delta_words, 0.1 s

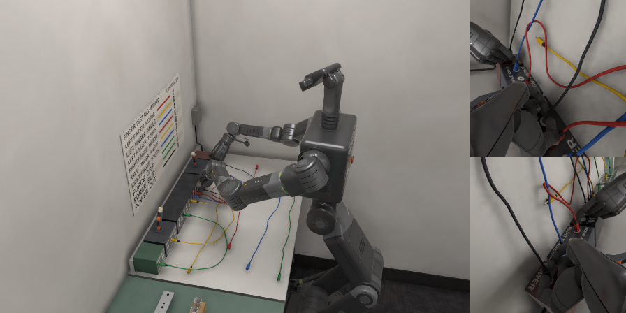R -128 1261 1981, -53 78 35, -23 26 -94, 3, tips 21 33 106, 19 59 108, 6 45 63, -10 43 55, -22 42 50. L -185 1263 1739, -64 77 -3, -23 -24 -94, 3, tips 22 -34 106, 20 -60 108, 6 -45 62, -10 -44 56, -22 -42 50. Base. Camera 1296, -1 53 85, 100 1 0

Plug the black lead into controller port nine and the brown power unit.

R right 2 down 2 away 1 tipaway 0 open 3t499498500i500502500m500500500r500500500l501499500 L down 3 near 2 tipaway 0 open 3t500504501i499499500m500500500r500500499l501501500 B500500500
